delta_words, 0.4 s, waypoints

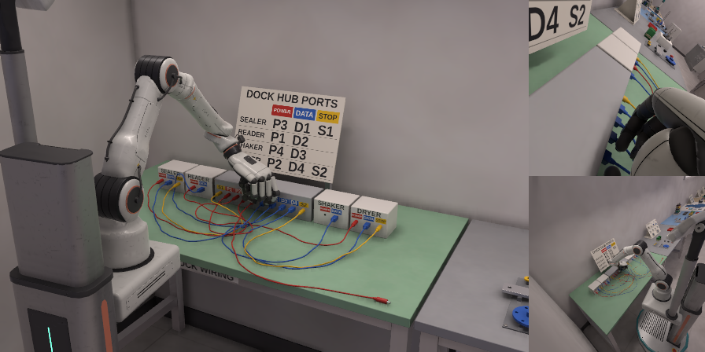R -22 789 1842, 6 100 -5, 85 -7 -51, 12, tips 26 42 155, 25 89 157, 9 62 105, -14 57 94, -30 56 84. Base. Camera 831, 0 35 94, 100 1 0

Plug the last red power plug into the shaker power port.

R left 12 up 32 near 48 cw 3 close 3t499503499i500499500m500500500r500500500l501499501 B500500500
